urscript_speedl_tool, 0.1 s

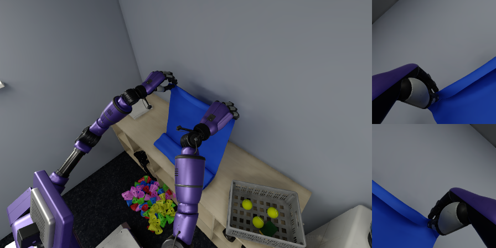R 183 753 779, 54 65 54, 46 -76 46, 3, tips 27 71 218, 38 100 221, 7 101 219, -22 93 213, -48 95 191. L -158 753 1118, 54 65 54, -45 76 -46, 1, tips 27 -83 215, 37 -112 219, 7 -109 220, -22 -106 213, -48 -109 191. Camera 2116, -5 72 69, 100 8 0

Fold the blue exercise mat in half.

speedl(in_tool([0.000, 0.024, -0.019, 0.00, 0.00, 0.00]), a=5) # right
rq_move(255) # right
set_thumb([0.000, 0.000, 0.000]) # right
set_index([0.000, 0.000, 0.000]) # right
set_middle([0.000, 0.000, 0.000]) # right
set_ring([0.000, 0.000, 0.000]) # right
set_little([0.000, 0.000, 0.000]) # right
speedl(in_tool([0.001, -0.020, -0.030, 0.00, 0.00, 0.00]), a=5) # left
rq_move(254) # left
set_thumb([0.000, 0.000, 0.000]) # left
set_index([0.000, 0.000, 0.000]) # left
set_middle([0.000, 0.000, 0.000]) # left
set_ring([0.000, 0.000, 0.000]) # left
set_little([0.000, 0.000, 0.000]) # left
